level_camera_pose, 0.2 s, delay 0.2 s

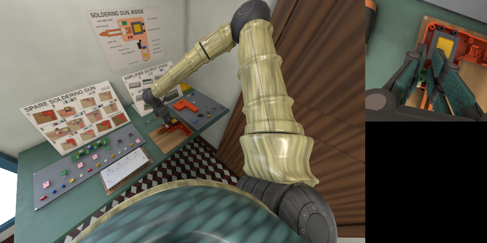R -101 584 575, 27 93 23, 66 -1 -75, 12. Base. Head -27 47. Camera 1454, 0 73 68, 100 0 0
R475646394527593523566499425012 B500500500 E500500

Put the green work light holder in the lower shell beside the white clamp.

R475647394526594523565500424009 E501500
